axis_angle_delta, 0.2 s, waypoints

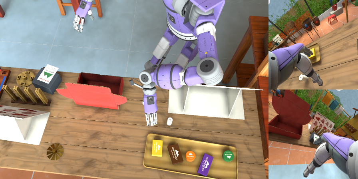R 430 -294 1007, 9 3 -100, 94 33 9, 96, tips 15 -12 123, 21 104 125, 4 106 125, -12 106 121. L 479 321 896, 2 4 -100, -52 -86 -4, 96, tips 15 9 124, 21 -102 125, 4 -103 126, -12 -103 122. Base. Camera 855 716 2142, -29 -39 -88, -78 62 -2

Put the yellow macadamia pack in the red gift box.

right position: 0.0 0.0 0.0; rotation: -0.66 0.73 -0.21 0.1; thumb: 0.0 0.0 0.0; index: 0.0 0.2 0.0; middle: 0.0 0.0 0.0; ring: 0.0 0.0 0.0
left position: 2.1 5.8 -0.3; rotation: -0.72 0.35 -0.60 2.5; thumb: 0.0 0.0 0.0; index: 0.0 0.0 0.0; middle: 0.0 0.0 0.0; ring: 0.0 0.0 0.0
base: 0.0 0.0 0.0
